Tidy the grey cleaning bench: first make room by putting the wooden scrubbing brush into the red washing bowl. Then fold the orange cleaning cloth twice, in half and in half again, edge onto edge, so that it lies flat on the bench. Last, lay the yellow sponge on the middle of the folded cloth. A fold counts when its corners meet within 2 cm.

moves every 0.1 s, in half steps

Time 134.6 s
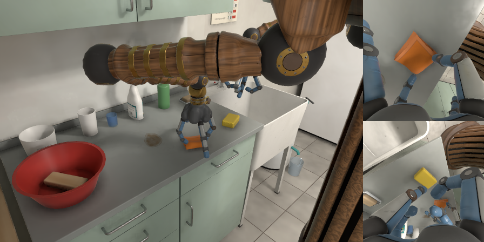C529 R575628548489598486451483414015t500500679i534500632m500535632r465500632e680522559 L516654486500600500597500524068t500544679i646500658m499457679r354500657e450549414

L501458497t500499499e496476500
L501470497
L499484498
L499494498
hold
hold
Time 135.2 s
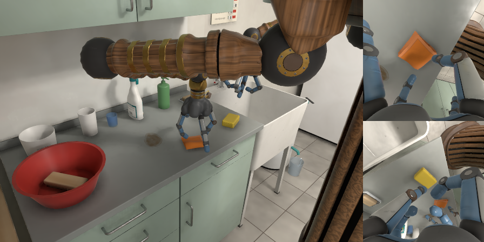C529 R575628548489598486451483414015t500500679i534500632m500535632r465500632e681522559 L516648486500600500597500524067t500543678i646500658m500457679r354500657e449545414

Rt500499500i500500501r500500501
Rt500484507i504500514m500504513r496500514
Rt500448513i524500537m500524537r476500537
Rt500421508i555500545m500555545r445500545
Rt500414494i568500530m500568530r432500530
Rt500444489
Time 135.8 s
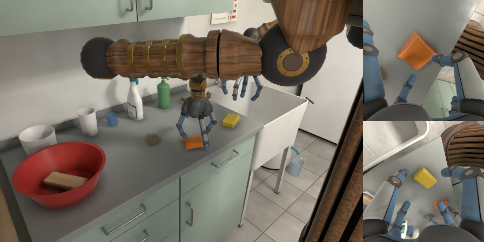C529 R575628548489598486451483414144t500421689i584500680m500585680r415500680e681522559 L517648486500600500597500524067t500543678i646500658m500457679r354500657e449545414

Rt500472491i525500499
Rt500488496m500508499r492500499
Rt500494497i503500499
Rm499500500r500501500
R498502496502500499500t500514499i494500500m500493500r507500500 L494488492
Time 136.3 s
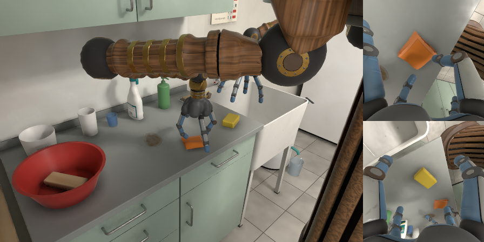C529 R575628548489598486451483414195t500391679i609500679m500610679r390500679e681522559 L517648486500600500597500524067t500543678i646500658m500457679r354500657e449545414

R496506493t500515500i489500500m500488500r512500500 L483470484
R493510490504500498500i488500500m500489500r511500500 L465454473
R492514489505500497500t500505500i489500500m500489500r510500500 L448444462e476452438
R488518486504500495500t500503500i489500500m500489500r511500500 L436442452e477446426
R487522484504500495500t500504500i489500500m500489500r511500500 L429448447e477452415
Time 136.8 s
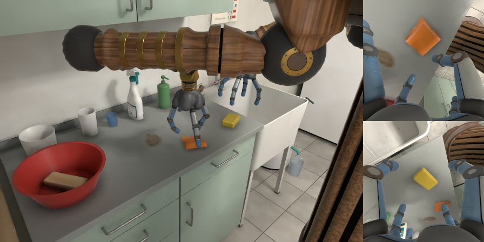C529 R573632546491599489451486414165t500407679i592500679m500592679r407500679e676523560 L505636478500600500597500523067t500543678i646500658m500457679r354500657e444535400

R485526485506500494500t500505500i489500500m500489500r511500500 L425454444e485460411
R483528484506500494500t500507500i489500500m500489500r511500500 L424456445e489460411
R484530483507500496500t500508500i496500500m500496500r504500500 L424458445e494462408
R484530483509500495500t500508500i496500500m500496500r504500500 L424458445e499462408
R487526484506500494500t500505500i500499500m500500499r500500499 L425458444e504466414
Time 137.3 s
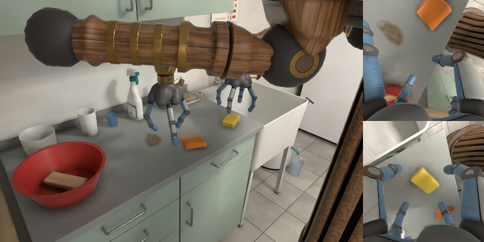C529 R569641542496600495451494413143t500418679i580500679m500580679r420500679e665527563 L484623463500600500597500523067t500543678i646500658m500457679r354500657e441523372

R488520486505500497500i489500499m500489499r511500499 L425454444e508462417
R491522487505500497500t500499500i498500500m500498500r502500500 L428458445e512468424
R493516490505500497500t500499500i499500500m500498500r502500500 L430460449e514474427
R494512494504500498500t500503500i503500500m500503500r497500500 L442468458e513478448
R497510495m500502500 L460478471
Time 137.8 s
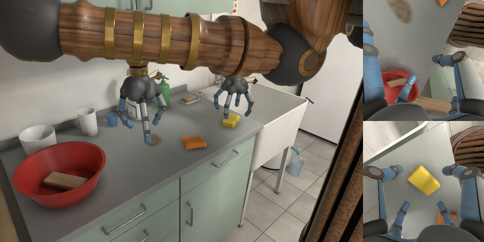C529 R566646540499600499450499413137t500419679i576500679m500576679r424500679e657530564 L464612449500600500597500523067t500543678i646500658m500457679r354500657e445514350

R498506496502500499500 L478484484
hold
hold
L504500498
hold
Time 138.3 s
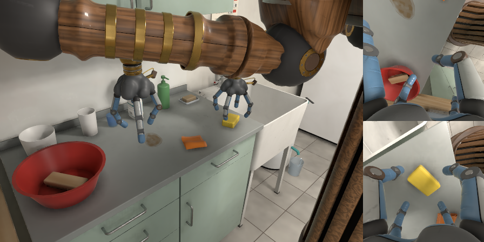C529 R565647540500600500450500413135t500422679i577500679m500577679r423500679e655530564 L461611447500600500597500523067t500543678i646500658m500457679r354500657e446513347

R504498498
R506498499 L504498498
hold
L504498500
hold
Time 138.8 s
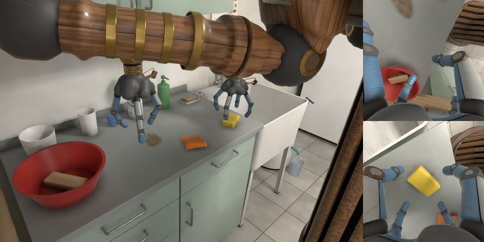C529 R566647540500600500450500413135t500422679i577500679m500577679r423500679e656530564 L461611447500600500597500524067t500543678i646500658m500457679r354500657e446513347

hold
R504514498t500502500i497500500m500497500r503500500
R504530498t500508500i491500500m500492500r509500500
R504536498t500511500i488500500m500488500r512500500
R502536499t500512500i488500500m500488500r512500500
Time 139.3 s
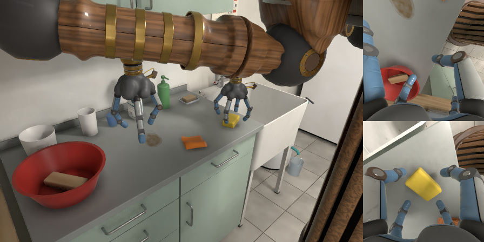C529 R566654539500600500450500413117t500431679i568500679m500568679r432500679e655534564 L461611447500600500597500524067t500543678i646500658m500457679r354500657e446513347

R504534498t500512500i488500500m500488500r512500500e487518500
R502526499t500512500i488500500m500488500r512500500e487512500
R502514499t500504500i498500500m500498500r502500500e493514499
Rt500507498i490500498m500489498r510500498
Rt500516496i477500494m500476494r523500494
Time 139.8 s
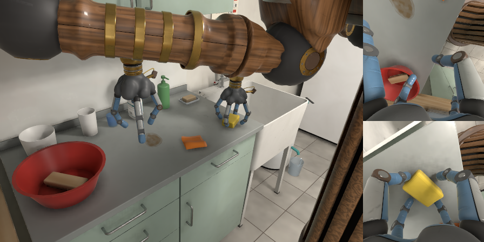C529 R566659539500600500450500413092t500444678i554500678m500556678r446500678e654538564 L461611447500600500597500524067t500543678i646500658m500457679r354500657e446513347

Rt500525492i465500488m500464488r535500488
Rt500523493i471500490m500468489r529500490
R497484495t500516496i486500496m500479494r514500496
R492464489t500507499i497500501m500491499r503500501
R481442481t500503501i502500503m500497501r498500503
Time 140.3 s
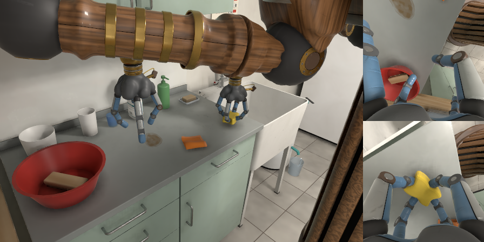C529 R564653538500600500450500413059t500459676i533500674m500538675r467500674e654536564 L461611447500600500597500524067t500543678i646500658m500457679r354500657e446513348

R469428471t500502501i504500503m500499501r496500503
R462434462499508498500t500502501i504500503m500499501r496500503e454468502 Le498502505
R453454455499522498500t500502500i503500501m500499500r497500501e439486500
R444474450500530500500i502500501m500498500r498500501e435508501
R442490445500534500500i501500500r498500500e427518498
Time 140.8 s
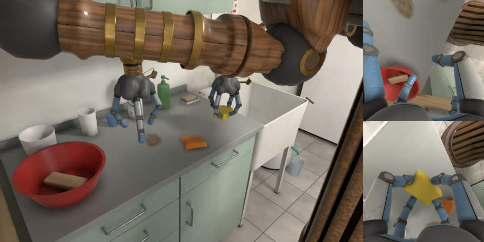C529 R551640526500600500436501423071t500454679i540500678m500545679r460500678e641530565 L461610447500600500597500524067t500543678i646500658m500457679r354500657e446513348

R441498443500534500500t500503500i501500501m500497500r499500501e422526494
R437500441498534501500i501500500r499500500e420526490
R437500441499534503500i501500500m500496499
R440500441501534502500t500504499r499500500
R438500442500536500500
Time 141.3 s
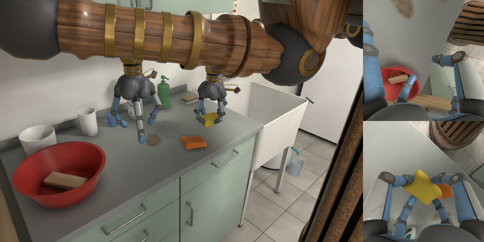C529 R533640510500600500414501450075t500453680i542500678m500547680r458500678e619537562 L461611447500600500597500524067t500543678i646500658m500457679r354500657e446513348

R438502442498534501500m500495499e422526476
R444506446499534503500e431522476
R450514452501534502500e433528472
R462524462501522502500i501500501e446530474
R474530473501510502500
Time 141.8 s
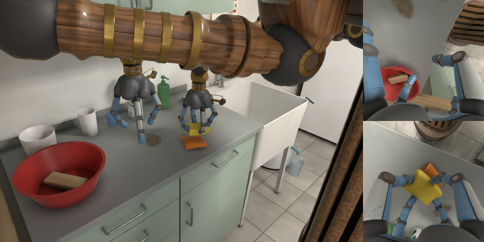C529 R518645497501600500403501475076t500453680i543500679m500548680r457500678e600544555 L461611447500600500597500524067t500543678i646500658m500457679r354500657e446513348

R484536483i501500500m500495498
R492540489
R495538491
R496534493
R498522496e492514493
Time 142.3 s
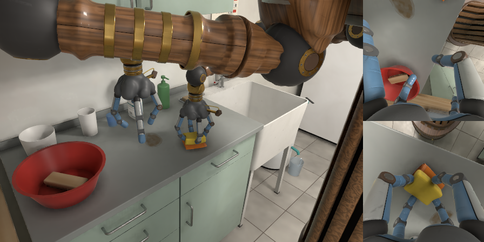C529 R515656494501600500403501476076t500453680i543500678m500549680r457500678e596551551 L461611447500600500597500524067t500543678i646500658m500457679r354500657e446513348

Re494502497
R502500499
hold
Rt500503499
Rt500499500i505500501m500499500r495500501
Rt500485500i518500502m500513500r481500502
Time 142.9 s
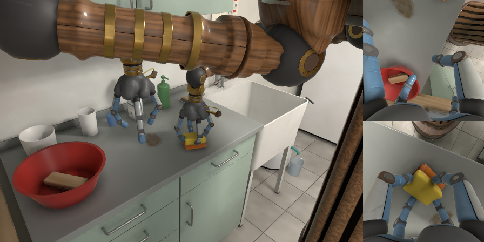C529 R515656494500600500403500476080t500450680i546500679m500550680r455500679e595552551 L461611447500600500597500524067t500543678i646500658m500457679r354500657e446513348

Rt500474499i530500501m500525499r469500501
Rt500475499i529500500m500525499r471500500
Rt500484499i519500499m500518499
Rt500494499m500508499r492500499
hold
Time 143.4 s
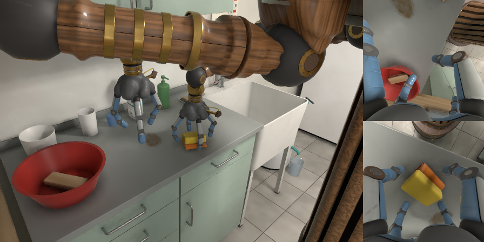C529 R515656494500600500403500476135t500423679i577500679m500577679r423500679e595552551 L461611447500600500597500524067t500543678i646500658m500457679r354500657e446513348

hold
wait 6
R504482500
R504458500
R506430503e505460509
R513408507e512444514
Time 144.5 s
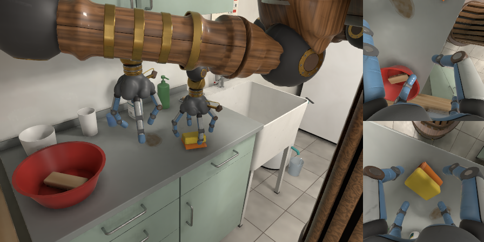C529 R515647494500600501403500476135t500422679i577500679m500577679r423500679e596546553 L461611447500600500597500524067t500543678i646500658m500457679r354500657e446513348

R525402518e528444519
R541408530e547444525
R556420545e568448530
R565430554e579456530
R571436557e586460525
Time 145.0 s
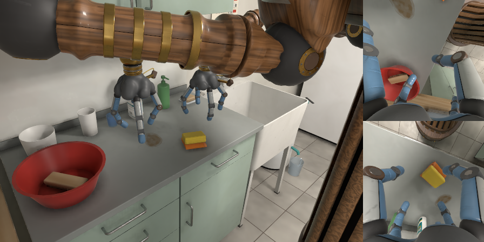C529 R527623504499600501403499476135t500422679i577500679m500577679r423500679e613531560 L461611447500600500597500524067t500543678i646500658m500457679r354500657e446513348

R574442558e591460522
R571444557e587462515
R567444555e587462511
R556456545e571474506
R540466533e548482502
